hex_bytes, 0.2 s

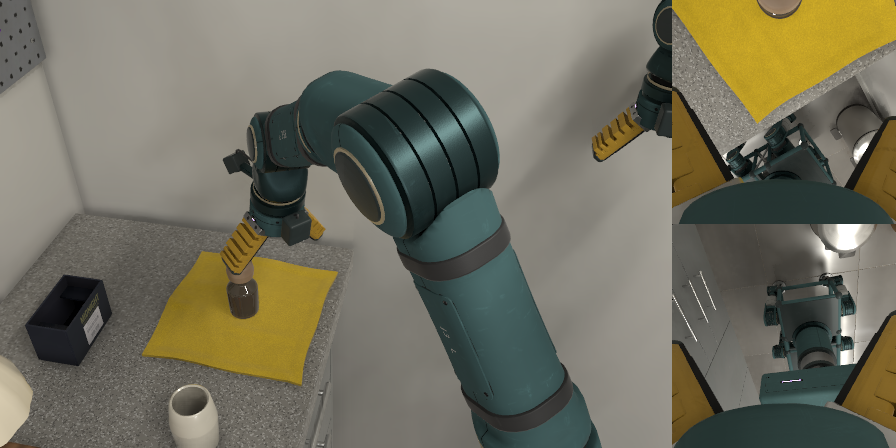R 418 499 772, 0 100 0, 98 0 -20, 87. L -87 605 714, -12 98 15, 81 1 59, 87. Camera 782, 0 62 79, 100 0 0

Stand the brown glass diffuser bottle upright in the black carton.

80080080080080080000A8757C496081D83C6FD009
